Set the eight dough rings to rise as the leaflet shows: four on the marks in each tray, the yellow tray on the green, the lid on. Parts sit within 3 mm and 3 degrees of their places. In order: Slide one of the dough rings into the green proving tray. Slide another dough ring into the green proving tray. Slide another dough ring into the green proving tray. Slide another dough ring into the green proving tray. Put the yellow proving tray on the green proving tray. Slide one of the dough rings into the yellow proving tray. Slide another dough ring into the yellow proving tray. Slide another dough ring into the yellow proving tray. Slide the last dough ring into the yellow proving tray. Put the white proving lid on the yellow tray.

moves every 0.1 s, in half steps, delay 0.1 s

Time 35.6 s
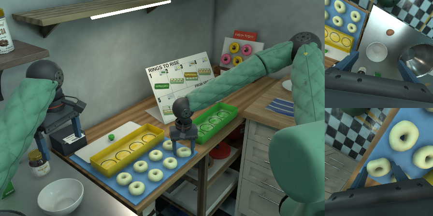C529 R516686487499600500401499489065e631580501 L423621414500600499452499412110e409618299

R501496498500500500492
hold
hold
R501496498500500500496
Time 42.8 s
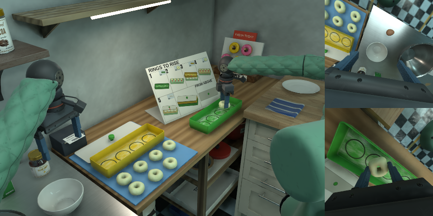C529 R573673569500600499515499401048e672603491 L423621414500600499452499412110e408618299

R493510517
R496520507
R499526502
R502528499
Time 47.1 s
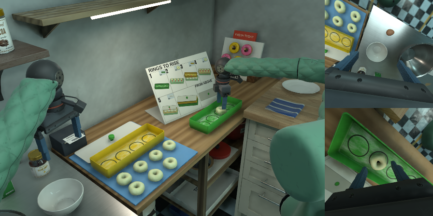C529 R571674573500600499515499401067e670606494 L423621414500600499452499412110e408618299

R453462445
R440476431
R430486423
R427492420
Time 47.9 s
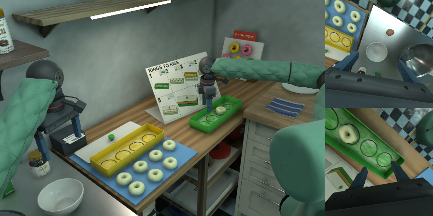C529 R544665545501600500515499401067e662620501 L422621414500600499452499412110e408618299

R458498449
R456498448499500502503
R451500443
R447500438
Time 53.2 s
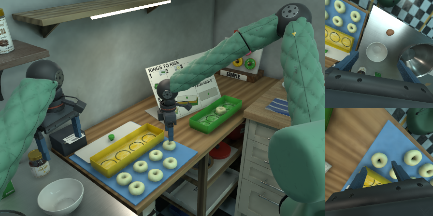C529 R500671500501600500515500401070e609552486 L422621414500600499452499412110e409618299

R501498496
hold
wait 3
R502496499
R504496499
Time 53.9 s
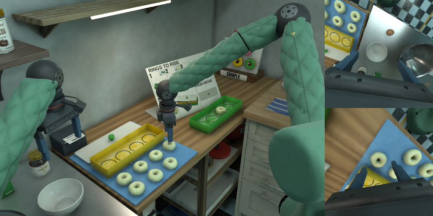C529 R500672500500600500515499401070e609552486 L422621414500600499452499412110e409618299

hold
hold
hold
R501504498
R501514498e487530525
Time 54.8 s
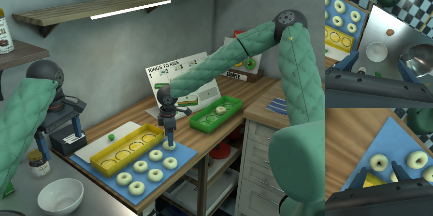C529 R501680501500600499515499401070e608559492 L423621414500600499452499412110e409618299

R500532494
R502522494
R503508497
hold
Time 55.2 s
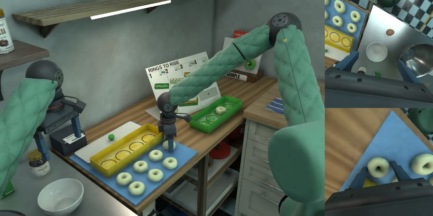C529 R501686500500600500515499401070e606561493 L422621414500600499452499412110e408618299

hold
R501496498500500500492
hold
hold
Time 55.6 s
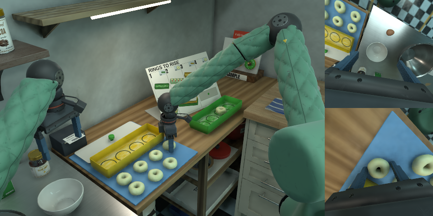C529 R501686500500600499515499401062e606561493 L423621414500600499452499412110e409618299

hold
R501496496500500500494
hold
hold
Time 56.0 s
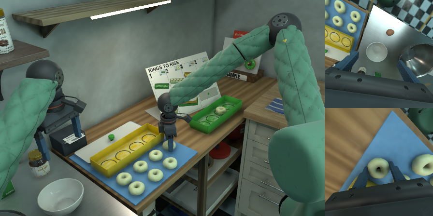C529 R501686500500600499515499401056e606561493 L423621414500600499452499412110e409618299

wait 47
R501496498500500500495
hold
hold
hold
hold
hold
R501492498
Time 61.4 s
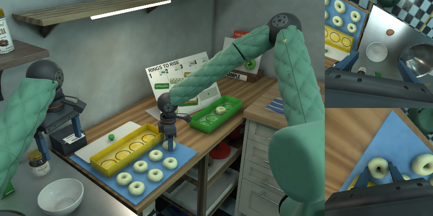C529 R501686500500600499515499401052e606561494 L423621414500600499452499412110e409618299

R501486498
R501478498
R501476498
R501476498
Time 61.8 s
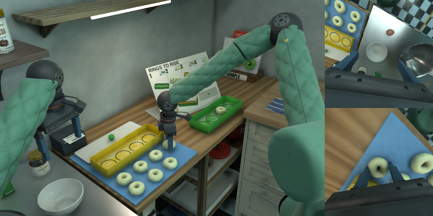C529 R500683500500600499515499401052e607560493 L423621414500600499452499412110e409618299

R501482498e487498501
R501488498
hold
hold
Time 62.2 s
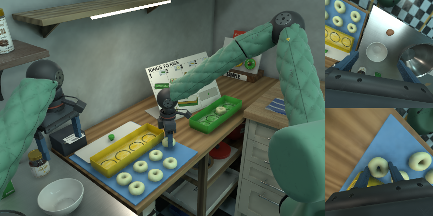C529 R500681500500600499515499401052e608559492 L423621414500600499452499412110e409618299

hold
R502492499
R502488499
R502478499
R502470499
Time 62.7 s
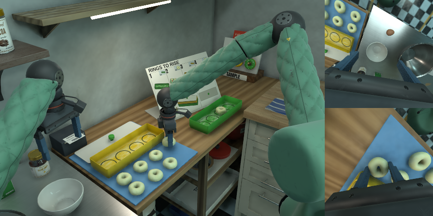C529 R501680500500600499515499401052e608559492 L423621414500600499452499412110e409618299

R506460502
R509454507
R517452515e516498496
R527452524e526500497
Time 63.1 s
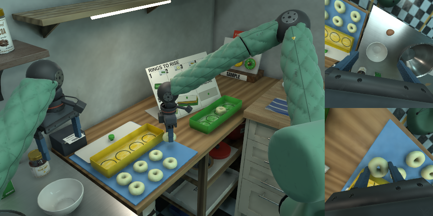C529 R502672502500600499515499401052e614558490 L423621414500600499452499412110e409618299

R536458535e533508501
R545468546e540516507
R554480552e543524508
R560488554e543526508
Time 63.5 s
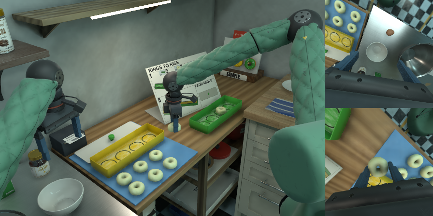C529 R510665510500600499515499401052e626560490 L423621414500600499452499412110e409618299

R563492559e543528508
R563492565e541528509
R566494568e539532509
R568496569e538530506
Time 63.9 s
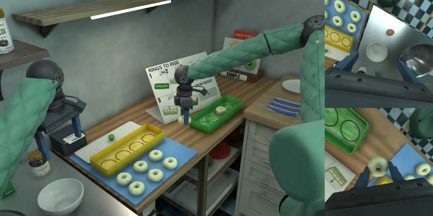C529 R522664523500600499515499401052e638566490 L423621414500600499452499412110e408618299

R571496572e536530506
R573494574e534528505
R571494572e530526504
R573496572e526526505
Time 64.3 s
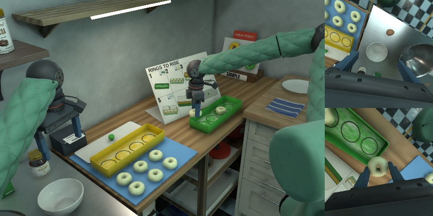C529 R536664539500600499515499401052e649571489 L423621414500600499452499412110e408618299

R575496575e524526504
R573496574e519526507
R570496569e512524508
R568496569e510522509
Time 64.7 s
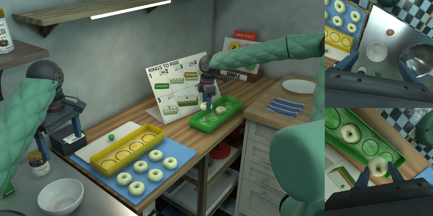C529 R551664554500600499515499401052e655575488 L423621414500600499452499412110e408618299

R567496566e508522508
R565494564e506522510
R564494561e503526513
R563494559e503526513
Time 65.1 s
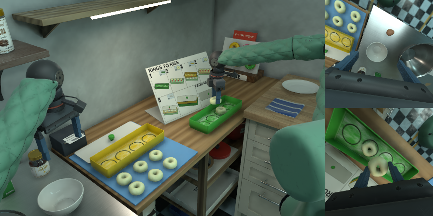C529 R563664567500600499515499401052e658577488 L423621414500600499452499412110e408618299

R559496556e500526515
R553498548e498526516
R548504542e495526517
R543508539e493528519
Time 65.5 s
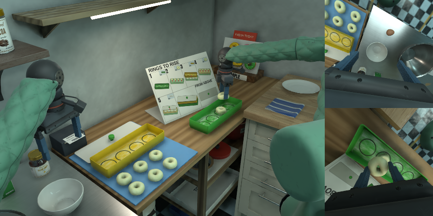C529 R575664579500600499515499401052e661581489 L423621414500600499452499412110e408618299

R537514533e492532521
R530518527e492532521
R520520516e490528520
R512520508e489524518
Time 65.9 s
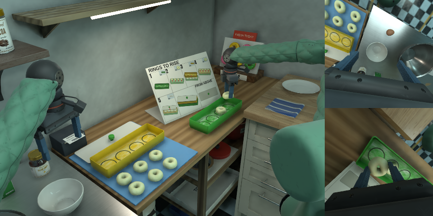C529 R584669587500600499515499401052e661585490 L423621414500600499452499412110e408618299

R504516501
R500510500
R501502498
hold
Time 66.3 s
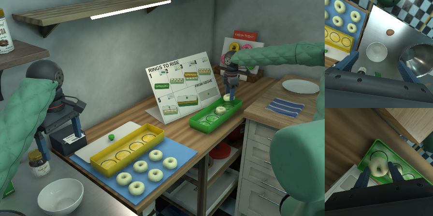C529 R584672588500600499515499401052e661586491 L422621414500600499452499412110e408618299

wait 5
R501494496
hold
hold
hold
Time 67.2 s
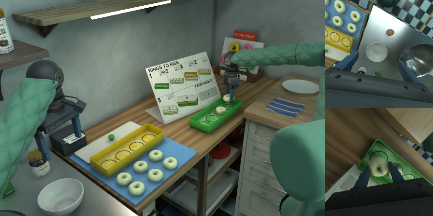C529 R584672588500600499515499401052e661586491 L423621414500600499452499412110e408618299

R501502496
R501508496
R501516496
R503522497
R503528497
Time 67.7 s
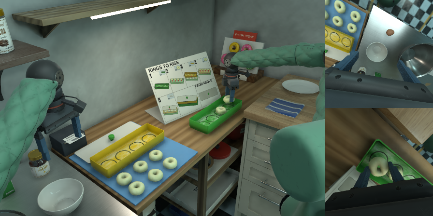C529 R585676588500600499515499401052e661588492 L423621414500600499452499412110e408618299

R503530497
R503528497e489524518
R501526496e489526518
R501516498e489524516
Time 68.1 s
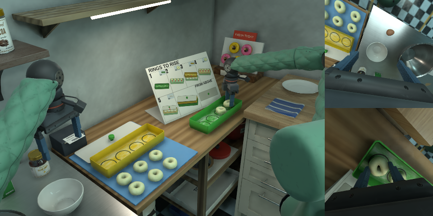C529 R585682588501600499515499401052e661590493 L423621414500600499452499412110e408618299

R501510498
R501502498
hold
hold
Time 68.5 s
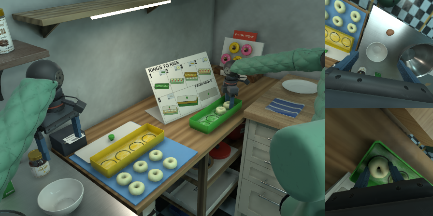C529 R585685588500600499515499401052e661591494 L423621414500600499452499412110e408618299

hold
R501496498500500500507
hold
hold
hold
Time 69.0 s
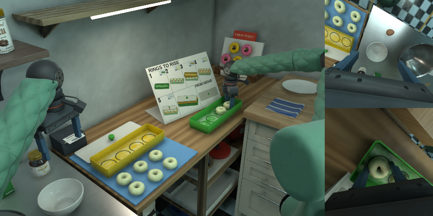C529 R585685588501600499515499401059e661591494 L423621414500600499452499412110e408618299

R501494496502500501508
hold
hold
hold
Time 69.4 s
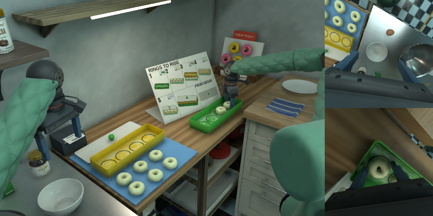C529 R585685588500600500515500401067e661591493 L423621414500600499452499412110e408618299

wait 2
R501492498
R501488498
R501480496
R501474496
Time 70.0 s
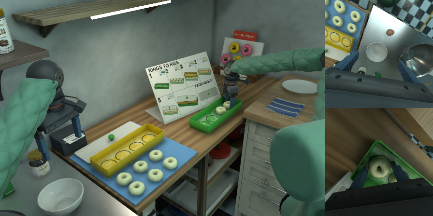C529 R585684588500600500515499401067e661591493 L423621414500600499452499412110e408618299

R501464496
R501458498
R501450496e491496504
R498446493e489492503
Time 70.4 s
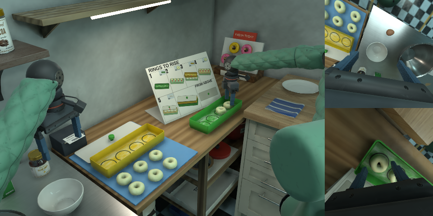C529 R585676588500600499515499401067e662588492 L423621414500600499452499412110e408618299

R488446482e489488501
R478454467e492490500
R470464452e492486498
R461474439e490484497
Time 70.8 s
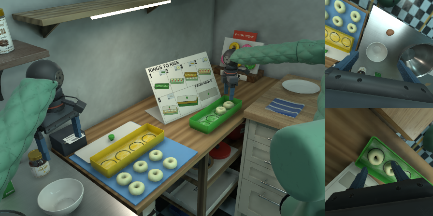C529 R581667583500600500515500401067e662582489 L423621414500600499452499412110e408618299

R457484432e490486499
R453490429e489490501
R450492426e487490503
R447494423e484492504
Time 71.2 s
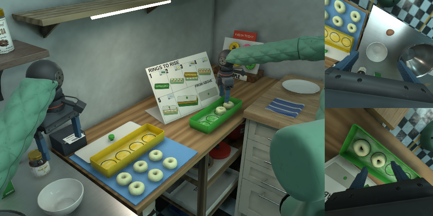C529 R571665569501600500515500401067e662576486 L423621414500600499452499412110e408618299

R447494421e482492505
R447494421e479492507
R444494418e477492508
R445494420e476494510
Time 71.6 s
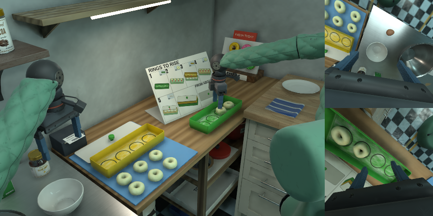C529 R560665553501600500515500401067e660572484 L423621414500600499452499412110e408618299

R444494418e472492511
R444496416498500501503e470492512
R443498414e467494514
R442498416e464496517
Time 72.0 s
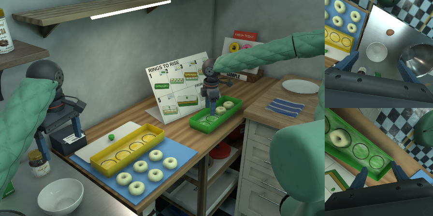C529 R548665536500600499515499401070e656568484 L422621414500600499452499412110e408618299

R441496413e460492516
R443496414e454488516
R443496414e450488515
R442496411e446486516
